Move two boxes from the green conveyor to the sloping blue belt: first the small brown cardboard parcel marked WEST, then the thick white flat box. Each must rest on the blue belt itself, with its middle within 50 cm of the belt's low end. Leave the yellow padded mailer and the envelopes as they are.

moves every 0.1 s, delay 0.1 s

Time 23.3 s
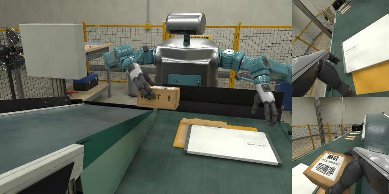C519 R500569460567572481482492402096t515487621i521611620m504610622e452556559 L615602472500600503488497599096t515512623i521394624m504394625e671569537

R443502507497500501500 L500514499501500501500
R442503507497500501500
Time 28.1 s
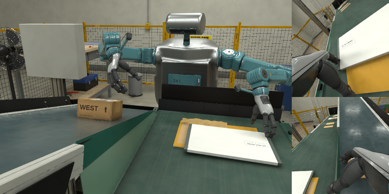C519 R483564468568571479447527420079t515496624i521589626m504590625e446547566 L616613472499600503488497599096t515512623i521394624m504393625e672573539

R539516500514514494500t500512500i500496500m500495500 L501509501
R538519499514514494500m499500500 L501509501i501502501
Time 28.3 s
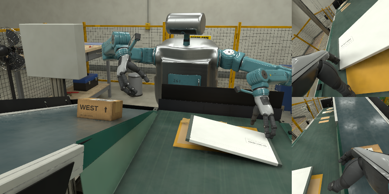C519 R492567468568570480441537428065t515503624i521582626m504583625e450546562 L616614472499600502488498599096t515512623i520393624m504393625e672573539

R539521499514513494500t500506500i500495499m500497499
R539521499514513494500t500501500i500498500m500498500e526498484
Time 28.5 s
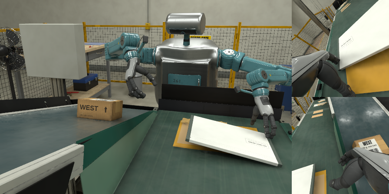C519 R500571469569569480436546439057t515509624i521581626m504582625e455546559 L616614472499600502488498599096t515512623i521393624m504393625e672573540

R538521499514513494500t500501500i500499500m500499500 Li501503501
R538521499514513495500t501511499i500494500m500497500 Lm501501500
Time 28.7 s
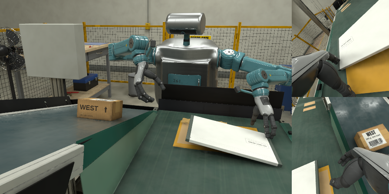C519 R508575469570568480433555450052t515511624i521578625m504580625e460545555 L616614472499600501488498599096t515512623i521393624m504393625e672573540

R539522500514513495500t500502500i500501500m500499500
R539522500514514495500t500501500 Li501504502
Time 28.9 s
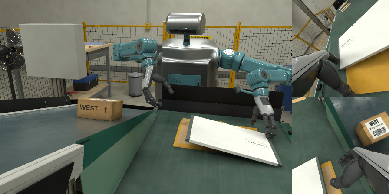C519 R516579469571567480431562463050t515514624i521577625m504579625e467546552 L616614472499600501488498599096t515512623i521393624m504393625e672573540

R538521499514514494500m500501500
R537522499513513494500
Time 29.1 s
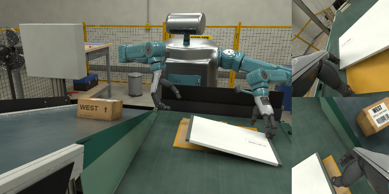C519 R524584469572567480431568477048t515515624i521578625m504578625e474547548 L616614472499600501488499599096t515512623i521393624m505393625e672573540

R531525499512512495500 Li501504502
R523528499511511496500
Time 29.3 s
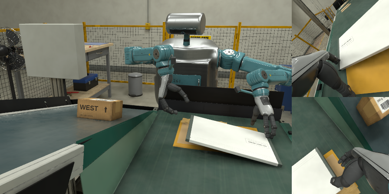C519 R532588469573565479432573490049t515515624i521579625m504579625e482549546 L616614472499600501488499599096t515512623i521394624m505394625e672573540

R513531499509509497500 Lm500501501
R506532499507507497500
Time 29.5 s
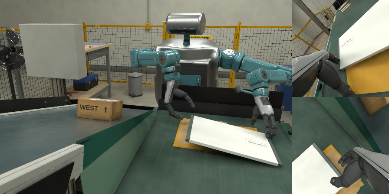C519 R537594469573565479434575502050t515515624i521579625m504579625e489552544 L616614472499600501488499599096t515512623i521393624m505394625e672573540

R501526499505505498500 Li501505502
R501517499503503499500 Lm499501500
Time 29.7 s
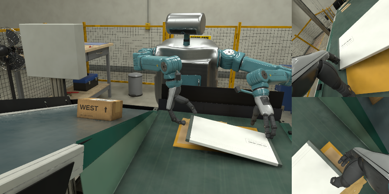C519 R539601469574564478436576510050t515515624i521579625m504579625e492556544 L616614472499600501488499599096t515512623i521393624m505394626e672573540

R500508499
R500504499501500500500 Li501505502
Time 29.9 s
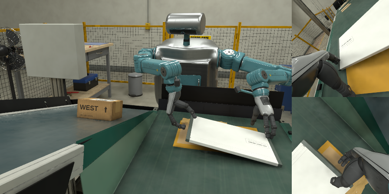C519 R539604469574564478437577513050t515515624i521579625m504579625e493558543 L616614472499600501488499599096t515512623i521393624m504394626e672573540

hold
Lm500499500
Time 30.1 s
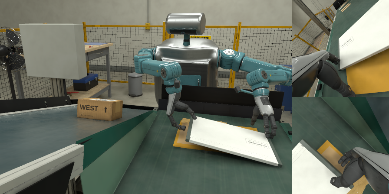C519 R539605469574564478437577514050t515515624i521579625m504579625e493558543 L616614472499600501488499599096t515512623i521393624m504394626e672573540

Li501506502
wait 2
R500500498
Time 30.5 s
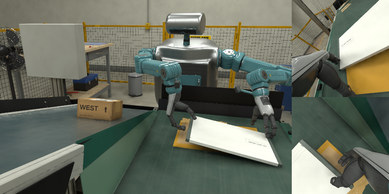C519 R539605469574564478437577514050t515515624i521579625m504579625e493558543 L616614472499600501487499599096t515512623i521393624m504394626e672573540

hold
hold
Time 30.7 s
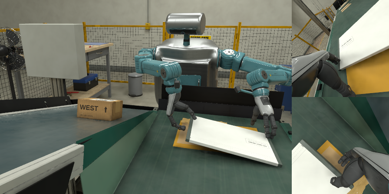C519 R539605468574564478437577514050t515515624i521579625m504579625e494558543 L616614472499600501487499599096t515512623i521393624m504394626e672573540

R500501499
Li501507502
hold
R502502498499501498500t500506500i500494500m500495500
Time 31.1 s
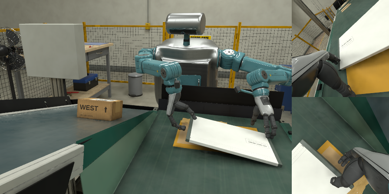C519 R539605468574564478437577514050t515515624i521579625m504579625e494558543 L616614472499600501487499599096t515512623i521393624m504394626e672573540

R504502497498502496500t500512500i500489500m500489500e493500500
R508503495497503492500t500504500i500498500m500499500
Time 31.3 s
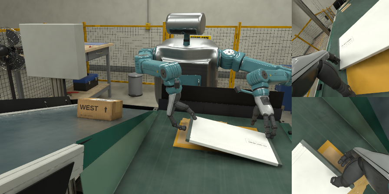C519 R539605468575562477439578514044t515517624i521576625m504576625e493559543 L616614471499600501487499599096t515512623i521393624m504394626e672573540

R512503493496505488500t501514497i500492498m500496499
R515505492495506485500t500502500i500496500m500496500 Li500508503
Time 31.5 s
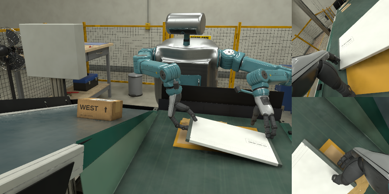C519 R542606467578557474445582513036t515522624i521573625m504573625e492559544 L616614471499600501487499599096t515512623i521393624m504394626e672573540

R516505491494506484500t500502500m500496500
R517505491494506483500i500499501m500496501
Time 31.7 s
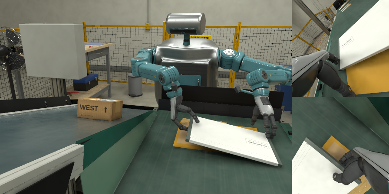C519 R545606465582547468455588512027t516527624i521568625m504570625e489562544 L616614472499600501487499599096t515512623i521393624m504394626e672573540

R517505491494506483500t500509498i500494498m500497499
R514504492495506486500t500500501i500499500m500499500
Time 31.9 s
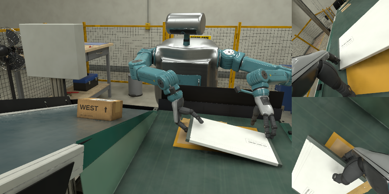C519 R549606463586535462466594510027t516526624i521568625m504568625e486566544 L616614471499600501488499599096t515512623i521394624m504394626e672573540

R510503494496504490500t500504499i500496499m500498499 Li501508502
R506502496498502494500t500496501i500503501m500500501
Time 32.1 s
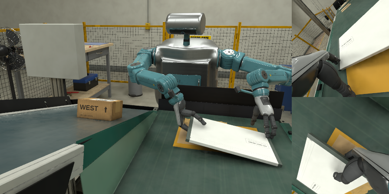C519 R552607461587525458476597508022t515529624i521565625m504567625e485570545 L616614471499600501488499599096t515512623i521394624m504394626e672573540

R502501498499501497500
hold
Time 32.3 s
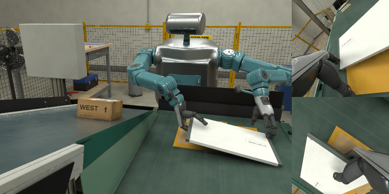C519 R553607461587522456479598507023t516529624i521566625m504567625e485571545 L616614471499600501488499599096t515512623i521394624m504394626e672573540

R500501500
Rt500504500i500495500m500494500 Li501509503
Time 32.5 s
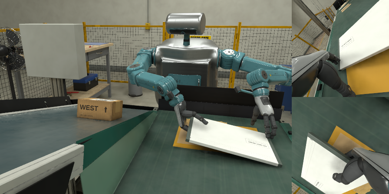C519 R552607461587521456480598506025t515527624i521567625m504567626e484572546 L616614471499600501487499599096t515512623i521394624m504394626e672573540

Ri500495500 Li501511503
Rt500505500i500495500m500494500 Li500512503
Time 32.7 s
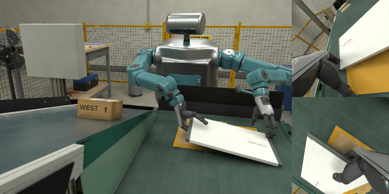C519 R553607461587521456480598506021t516529624i521565625m504564626e484572546 L616614471499600501487499599096t515512623i521394624m504394626e672573540

Rt500504500i500495500m500500499 Li500513503
Ri500495500 Li500513503
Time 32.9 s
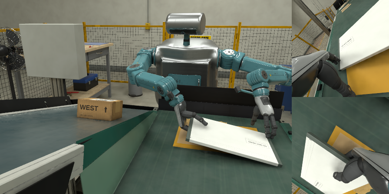C519 R553607461587521456480598506016t516531624i521563626m504562626e484572546 L616614471499600501487499599096t515512623i521394624m504394626e672573540

Rt499503500i500500499 Li500514504
Rt499504500i500501499 Li500516504
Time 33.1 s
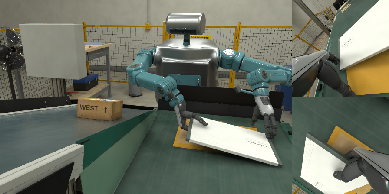C519 R552607461587521456480598507014t516533624i521561626m504563625e484572546 L616614471499600501487499599096t515512623i521395624m504394626e672573540

hold
Rt500504500 Li500515503
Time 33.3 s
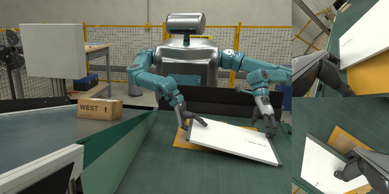C519 R553607461587521456480598506013t515535624i521563625m504564625e484572546 L616614471499600501487499599096t515512623i521395624m504394626e672573540

Rt500504500i500501500
Rt500504500
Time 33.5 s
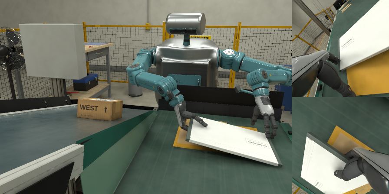C519 R553607461587521456480598506011t515537624i521563625m504564625e484572546 L616614471499600501487499599096t515512623i521396625m504394626e672573540

Rt500504500
Rt501505498i500495499m500498499
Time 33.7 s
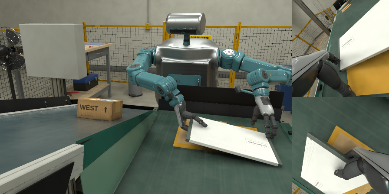C519 R553607461587521456480598506010t515539625i521565625m504564625e484572546 L616614471499600501487499599096t515512623i521396624m504394626e672573540

Rt502515493i499487496m500494498
Rt503525487i499481493m500490496
Rt503527486i499481492m500490496
hold
Rt504526487
hold
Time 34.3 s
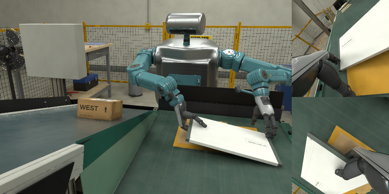C519 R553607461587521456480598506006t515541623i520562625m503563625e484572546 L616614471499600501487499599096t515512623i521396624m504394626e672573540

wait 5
L501502503
R499499500500500499500 L502493503
R498494500499500497500 L506477501503500499500i500513503
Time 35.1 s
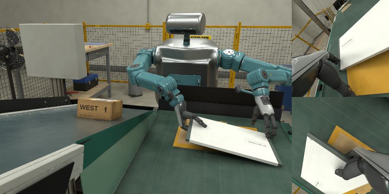C519 R553607461587521456480598506006t515541623i520562625m503563625e484572546 L616614471499600501488498599096t515512623i521398625m504394626e672573540

R496487502497500495500 L510461498500500499500i500504501
R492481507496500493500e476498506 L515451497496500499500i500490498
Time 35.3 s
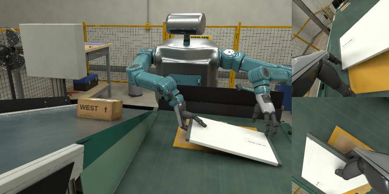C519 R552606461588519456481598506006t515541623i520562625m503563624e483572546 L617610472499600503488497599096t515512623i521409627m504394626e672572539

R485478514496499493500 L517450497493500499500i500486497
R476479523496499494500 L517452497492500499500i500488497
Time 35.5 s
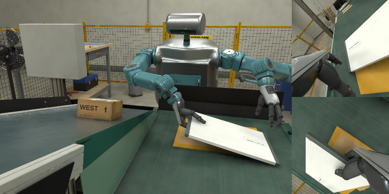C519 R551602462588514455486599503006t515541624i520562624m504562624e478572547 L620600471500600501488499599096t515512623i521407627m504394626e673569540

R469482532496499495500 L516456497492500499500i500494498
R465485537497499496500 L513467497494500499500
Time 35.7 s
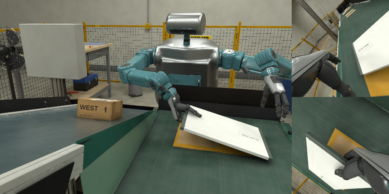C519 R546597467589509456490599500006t515540624i520561624m504562624e469572550 L624589470500600494488506599096t515512623i521397625m504394626e675566541

R463485539497499497500 L509479498496500499500
R463486539497499497500e454499536 L504490499
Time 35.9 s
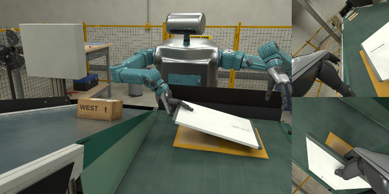C519 R539594474589506455492600498006t515540624i520561624m504561624e458572556 L627581469501599490488511599096t515512623i521395624m504394626e675564542

R463486540497499497500e457498539
R462487539497499497500t502527487i500483494e462498541
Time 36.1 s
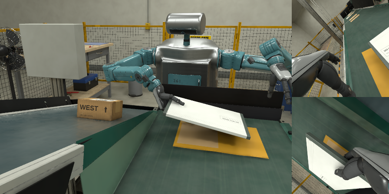C519 R531590483589504455494600496006t515540624i520561624m504561624e448572564 L628579469501599488488512599096t515512623i521394624m504394626e676563543

R461488537497499498500
R458491533498499498500
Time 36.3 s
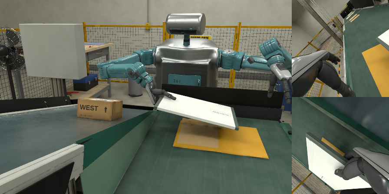C519 R523588491590501455496600494006t515540624i521561624m504561624e440571573 L628579469501599488488512599096t515512623i521394624m504394626e676563542

R454496529498499498500
R450500523
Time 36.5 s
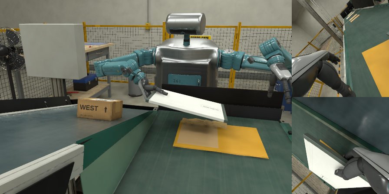C519 R514585498590500455497600492006t515540624i522561624m504562624e434571582 L628579469501599488488512599096t515512623i521394624m504394626e676563542

R448502520499499500500
R447503519499499500500t503528486i499484494
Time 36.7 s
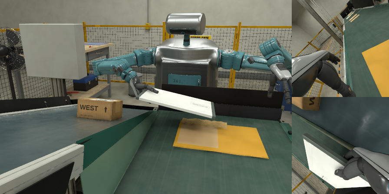C519 R504585504590498456497600491006t515540624i522560624m504561624e429571591 L628579469501599488488512599096t515512623i521394624m504394626e676563542

R446504519498500500500
R446504518
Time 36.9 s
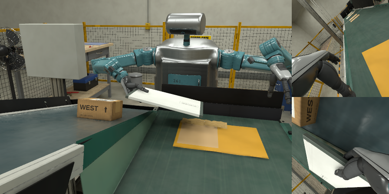C519 R493586508590499456497599490006t515540624i522560624m504562624e426571599 L628579469501599488488512599096t515512623i521394624m504394626e676563542

R447504518
R448504518499499500500
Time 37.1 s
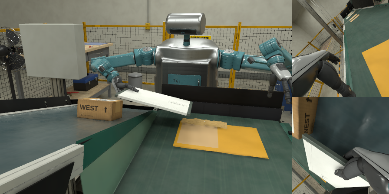C519 R481587512590498456497599489006t515540624i522560624m504562624e425570607 L628579469501599488488512599096t515512623i521394624m504394626e676563542

R448503519498499500500
R447503519
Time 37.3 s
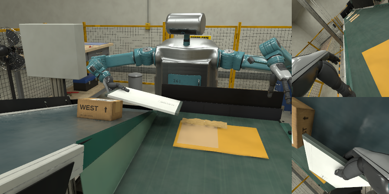C519 R470587516590498456496599489006t515540624i522560624m504562624e424569613 L628579469501599488488512599096t515512623i521394624m504394626e676563542

R447503519499500500500
R447504518499500500500
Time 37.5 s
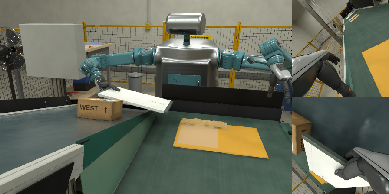C519 R459588520590498456496599487006t515540624i522560624m504562624e423568617 L628579469501599488488512599096t515512623i521394624m504394626e676563542

R448503518498500500500
R450504518e500496502
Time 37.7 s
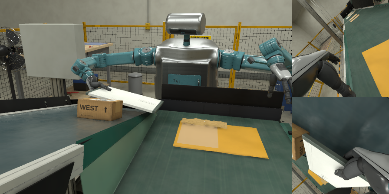C519 R448589524590498456496599487006t515540624i522560624m504562624e423567620 L628579469501599488488512599096t515512623i521394624m504394626e676563542

R452505516498500500500
R461508512497500502500
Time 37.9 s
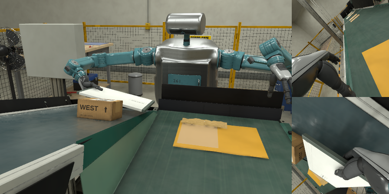C519 R437590528590498456496599486006t515540624i522560624m504562624e423566620 L628579469502599488488512599096t515512623i521394624m504394626e676563542

R472513507497501503500
R483515501496501505500
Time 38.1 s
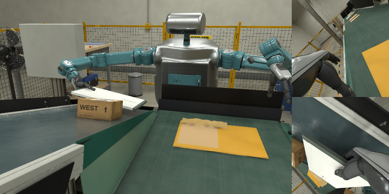C519 R428591531590498456495599484006t515540624i522560624m504562624e423566619 L628579469502599488488512599096t515512623i521394624m504394626e676563543

R490514498495501505500t503529485i498484494m501493498
R495511497496501504500
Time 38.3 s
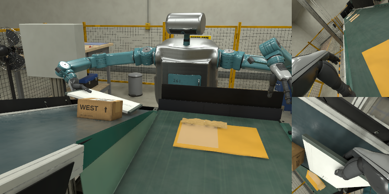C519 R424594531590500456491598481006t515540624i522560624m504562624e423567619 L628579469502599488488512599096t515512623i521394624m504394626e676563543

R497508498497501502500
R498504499
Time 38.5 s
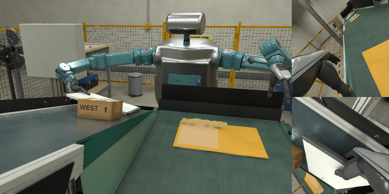C519 R422597531589501455488597478006t515540624i521561624m504562624e424568619 L628579469502599488488512599096t515512623i521394624m504394626e676563543

hold
R500500500500500500500
